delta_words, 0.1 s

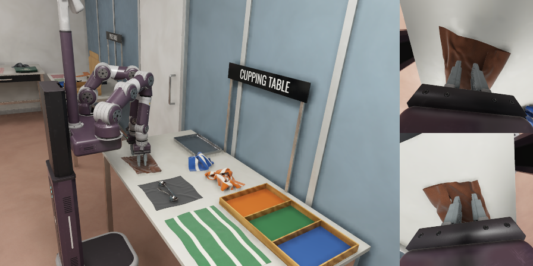R -295 833 1610, 0 100 0, -93 0 -36, 26. L -362 831 1751, 0 100 0, 87 0 49, 26. Base. Camera 885, 2 36 93, 100 -6 0

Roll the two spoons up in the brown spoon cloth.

R left 3 up 7 near 1 tipaway 0 L left 4 up 5 near 2 B500500500
